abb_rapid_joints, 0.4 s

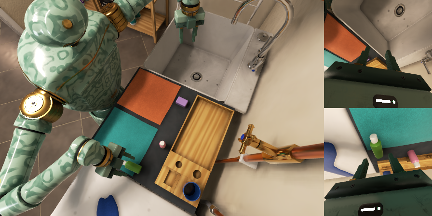R joints 96 76 -71 141 103 -102 93, 459 -289 73, 48 2 -88, -6 100 -1, 58. L joints 124 67 -78 114 157 -129 43, 454 298 189, 10 -15 -98, 82 57 0, 45. Torso joints 201. Base. Camera 603 -226 745, -18 30 -94, 90 44 -3
T_ROB_R: MoveAbsJ [96.3,76.4,-71.4,141.3,102.7,-101.9,92.7], vmax, fine, tool0;
T_ROB_R: g_MoveTo 57.6;
T_ROB_L: MoveAbsJ [123.8,67.0,-78.2,114.2,156.7,-128.8,42.9], vmax, fine, tool0;
T_ROB_L: g_MoveTo 44.5;
Set_torso [201.1];
Set_base [0.0,0.0,0.0];

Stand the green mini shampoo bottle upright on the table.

T_ROB_R: MoveAbsJ [95.3,77.0,-71.6,141.7,101.2,-100.6,92.2], vmax, fine, tool0;
Set_base [0.2,-0.1,0.0];
